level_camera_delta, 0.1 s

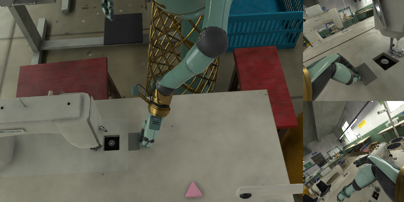R -86 586 606, 46 18 -87, -88 -1 -47, 81, tips 13 -10 103, 18 89 104, 3 89 105. L -86 971 425, -41 91 -1, -3 0 100, 0, tips 13 -30 104, 13 -49 105, 5 -36 63. Camera 983, -5 86 50, 100 6 0

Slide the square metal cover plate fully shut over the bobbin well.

R500500500500500500500 L475501500500500500501t499501500i500500500m500500499
